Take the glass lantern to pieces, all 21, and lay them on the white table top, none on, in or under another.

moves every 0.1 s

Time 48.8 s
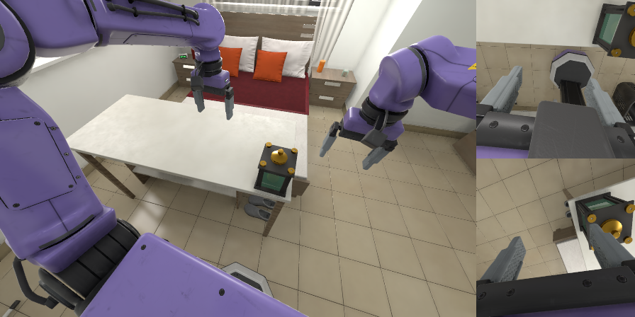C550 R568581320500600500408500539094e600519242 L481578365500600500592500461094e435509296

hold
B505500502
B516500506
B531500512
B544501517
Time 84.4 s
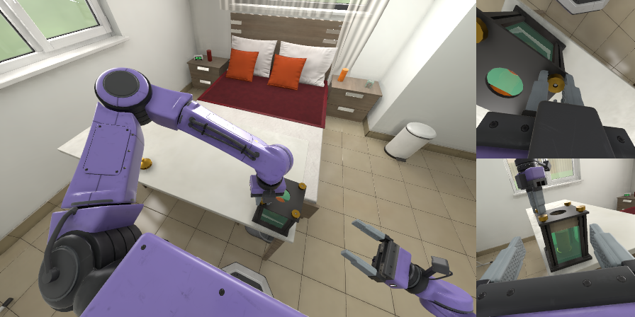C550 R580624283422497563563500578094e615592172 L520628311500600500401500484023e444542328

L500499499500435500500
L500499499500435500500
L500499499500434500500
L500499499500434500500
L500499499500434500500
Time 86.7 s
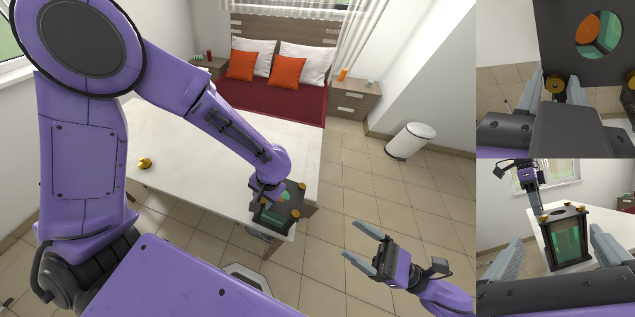C550 R580624283422496563563500578094e615592172 L520628311500600500578500438037e461514303

L499500500500513500500
L500500500500537500500
L500500500500558500500
L500500500500569500500
L500500501500571500500
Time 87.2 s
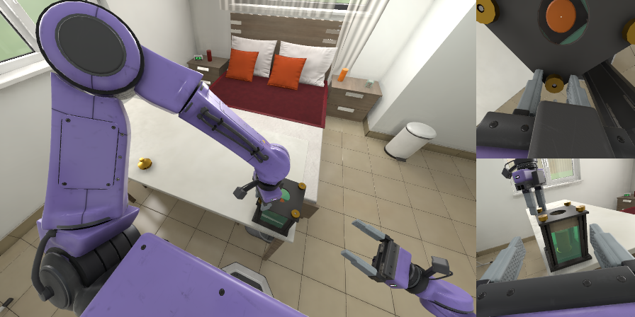C550 R580624283422497563563500578094e615592172 L520628311500600499519499402037e456519310

L500500501500571500500
L501500500500571500500
L501500500500571500500
L500500500501572500500
L499500500501572500500
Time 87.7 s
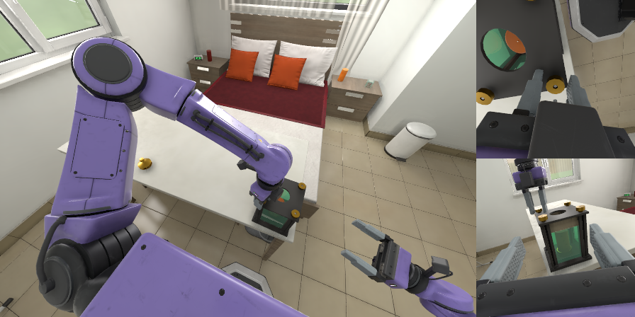C550 R580624283422497563563500578094e615592172 L520628311500600500427499432037e449530321

L499500500500571500500
L500500500500571500500
L501500500500571500500
L500501500500571500500
L500500500500558500500
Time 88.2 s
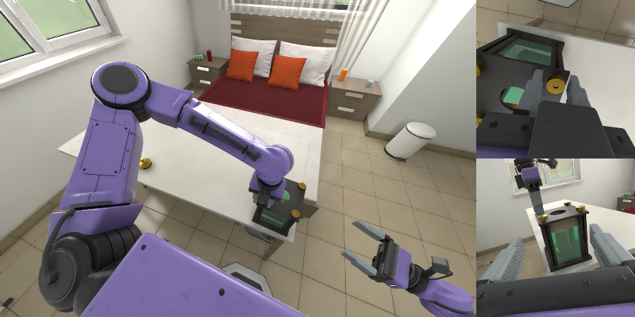C550 R580624283422497563563500578094e615592172 L520628311499600500411499545037e445540327

L500500500500534500500
hold
L500500500
hold
L499500501500500500500
hold
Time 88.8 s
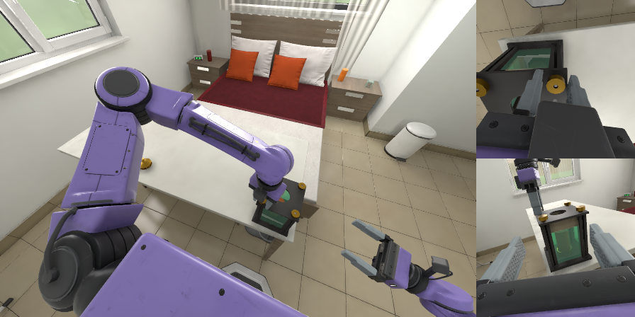C550 R580624283422496563563500578094e615592172 L520628311500600500422499562037e444543329

hold
hold
hold
L500500499500500500497
hold
L500500500500500500497
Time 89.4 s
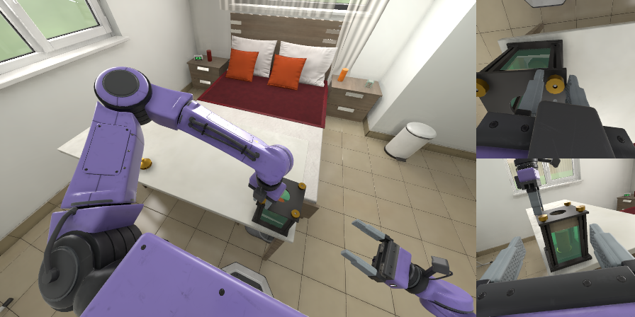C550 R580624283422497563563500578094e615592172 L520628311499600500422499562034e444543328

hold
L500500500500500500497
hold
L500500500500500500497
hold
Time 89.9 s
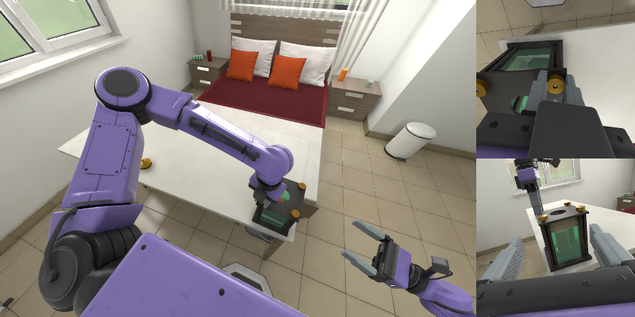C550 R580624283422497563563500578094e615592172 L520628311499600500422499562025e444543328

L500500500500500500497
hold
L500500500500500500497
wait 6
L500500500500488500500
L500500500500465500500
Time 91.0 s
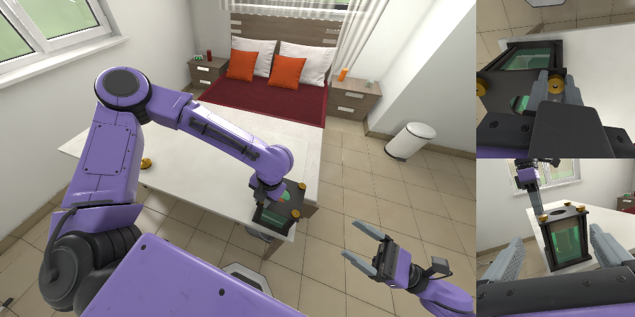C550 R580624283422497563563500578094e615592172 L520628311499600500420499559023e444543328

L500500500500446500500
L500500500500436500500
L500500499500434500500
L500500499500433500500
L500500499500433500500
